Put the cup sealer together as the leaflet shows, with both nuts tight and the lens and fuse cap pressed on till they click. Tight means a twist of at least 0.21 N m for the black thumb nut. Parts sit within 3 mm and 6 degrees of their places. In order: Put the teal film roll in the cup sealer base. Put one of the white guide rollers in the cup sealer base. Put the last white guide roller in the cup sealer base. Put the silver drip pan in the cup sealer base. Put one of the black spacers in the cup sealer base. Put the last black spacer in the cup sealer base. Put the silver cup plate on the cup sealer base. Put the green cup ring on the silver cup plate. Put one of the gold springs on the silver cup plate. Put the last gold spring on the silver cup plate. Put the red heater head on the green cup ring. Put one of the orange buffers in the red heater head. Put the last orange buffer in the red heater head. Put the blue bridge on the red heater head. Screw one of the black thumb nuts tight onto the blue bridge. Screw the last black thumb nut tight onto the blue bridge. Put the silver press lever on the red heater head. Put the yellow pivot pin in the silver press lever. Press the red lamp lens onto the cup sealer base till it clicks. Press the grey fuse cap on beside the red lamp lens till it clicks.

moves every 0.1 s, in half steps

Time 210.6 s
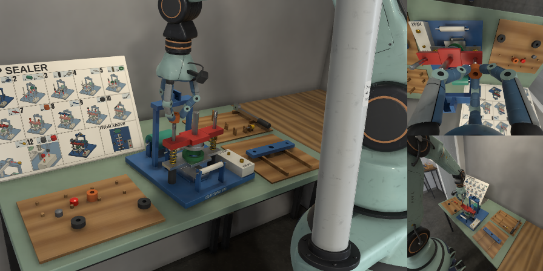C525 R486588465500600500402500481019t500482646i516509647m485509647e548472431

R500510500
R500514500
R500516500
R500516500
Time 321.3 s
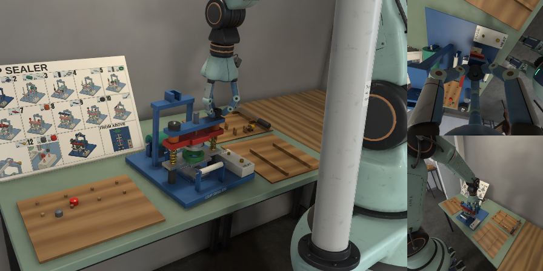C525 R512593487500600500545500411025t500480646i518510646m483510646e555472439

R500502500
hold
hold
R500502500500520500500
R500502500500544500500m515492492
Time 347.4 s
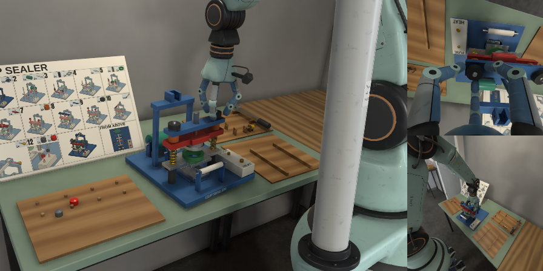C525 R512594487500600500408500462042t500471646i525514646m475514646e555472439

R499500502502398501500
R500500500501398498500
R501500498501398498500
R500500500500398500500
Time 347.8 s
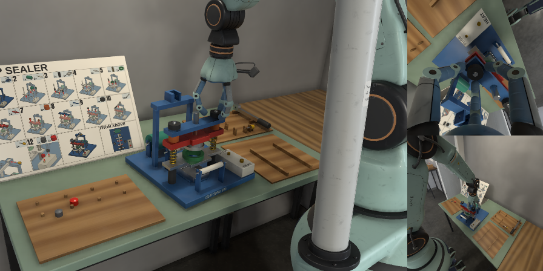C525 R512594487500600500459500409042t500471646i525514646m475514646e555472439

R502500501500398500500
R502500501500402500500
R500500500500418500500
R500500500500442500500
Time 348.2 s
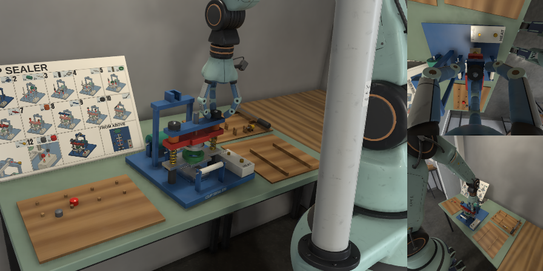C525 R513594488500600500528500404042t500471646i525514646m475514646e555472439

R500500500500468500500
hold
hold
hold
Rt500504500i497498500m504498500
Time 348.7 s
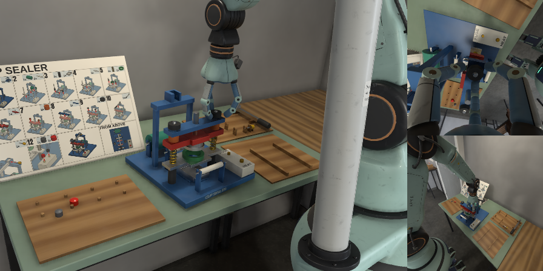C525 R513594488500600500541500409042t500471646i525514646m475514646e555472439

hold
Rt500504500i497498500
Rt500504500i496498500m504498500
Rt500504500
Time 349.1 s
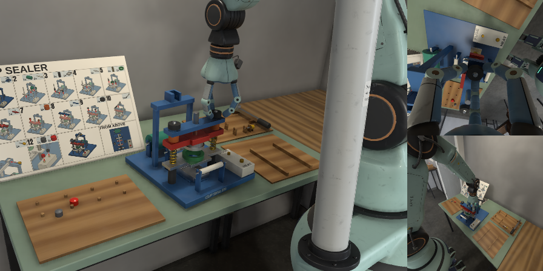C525 R513594488500600500541500409033t500476646i522512646m479512646e555472439

Rt500504500i496498500m504498500
Rt500504500i496498500m499500500
Rt500499500i499500500m499500500
R500500500500512500500t500505498i494497497m507496497
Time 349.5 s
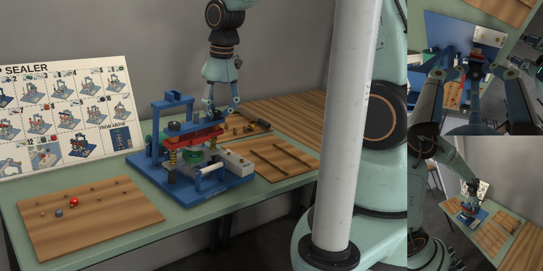C525 R513594488500600500540500409029t500478647i519511647m479512647e555472439

R498500499500532500500t500509496i488493494m514492494
R498500499500558500500t500507497i492496496m509495496
R500500500500582500500t500507497i490495496m509494496
R500500500500596500500t500509496i488495494m510493495
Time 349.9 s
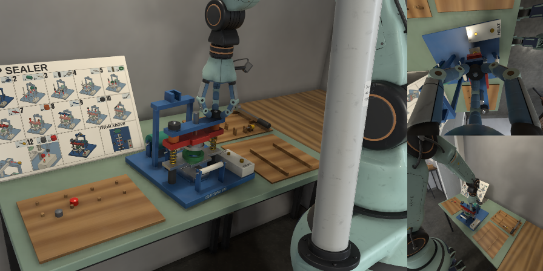C525 R512594488500600500493500400026t500480646i519510646m482511646e555472439

R500500500500602500500t500510496i486494494m512492494
R500500500500604500500t500512495i484493492m513490493
R500500500500602500500t500513494i482492491m515489492
R500500500500602500500t500514494i482491491m516489491
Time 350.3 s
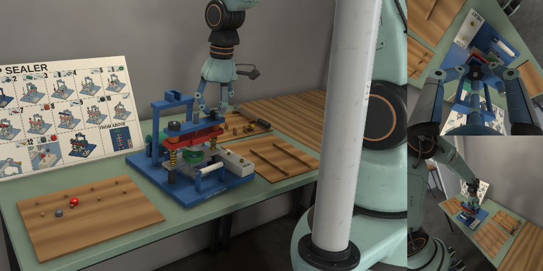C525 R513594488500600500426500433025t500480646i519510646m482510646e555472439

R500500500500604500500
R499500497500602500500m516490491
R499500497500602500500
R501500498500604500500
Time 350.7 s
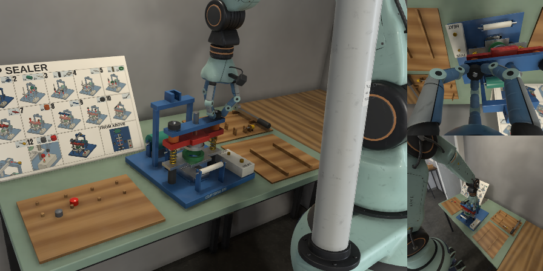C525 R513594488500600500400500503025t500480646i518509646m482510646e555472439

R500500500499604502500
R498500499499604502500
R498500499500604500500
R498500499500602500500
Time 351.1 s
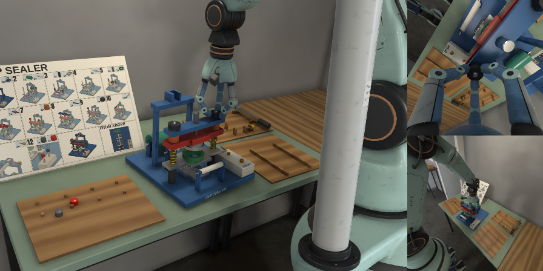C525 R513594488500600500431500572025t500480646i518510646m482510646e555472439

R498500499500602500500
R498498499499602502500
R498498499499600502500
R498498499500604500500
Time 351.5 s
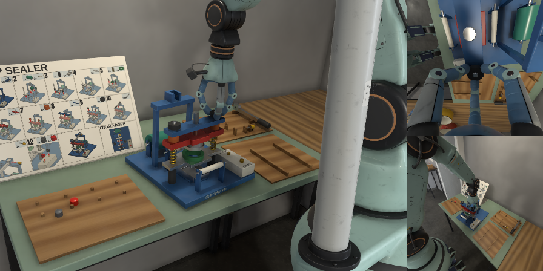C525 R513594487500600500501500600025t500480646i518510646m482510646e555472439

R498498499500602500500
R498498499500600500500
R500498500500602500500
R499498502500604500500
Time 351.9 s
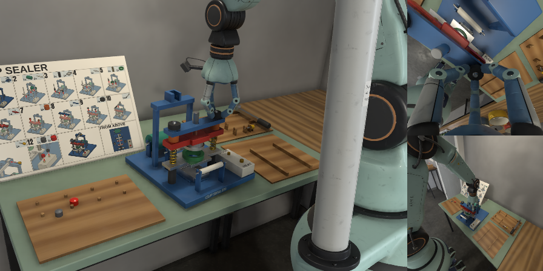C525 R513594487500600500570500572025t500480646i518510646m482510646e555472439

R499498502500604500500
R499498502500602500500
R500498500500602500500
R500498500500604500500
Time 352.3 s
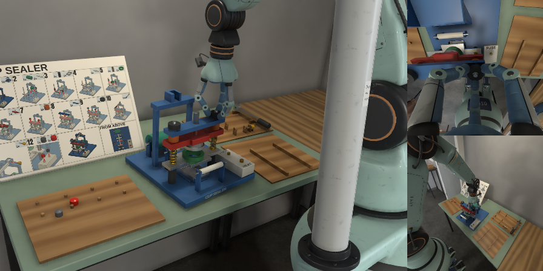C525 R513594487500600500600500503025t500480646i518510646m482510646e555473439

R500498500500602500500
R500498500500592500500
R500500500500572500500
R500500500501544498500i483490490m517491491
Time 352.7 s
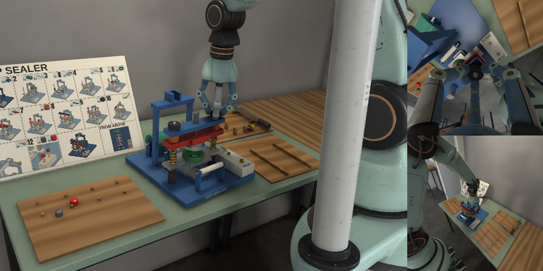C525 R512594487499600500584500445025t500480646i518510646m482510646e555472439

R500498500501518498500t500511494i486491492m514493493
Rt500509496i489493494m511494495
Ri488493494
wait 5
Rt500505498i494496497m505497498
Rt500501500i499500500m501500500
Rt500498500i502501500m498501500
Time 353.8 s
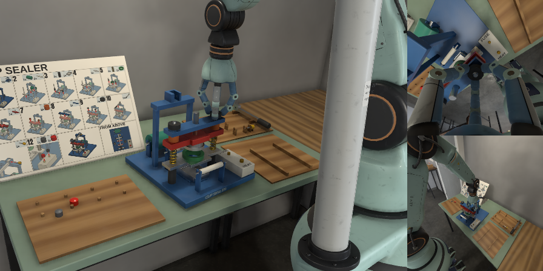C525 R512594487500600500581500442027t500479646i520510646m481511646e555472439

Rt500496500i503502500m497502500
Rt500493500i505503500m494503500
Rt500493500i505503500
Ri503503500
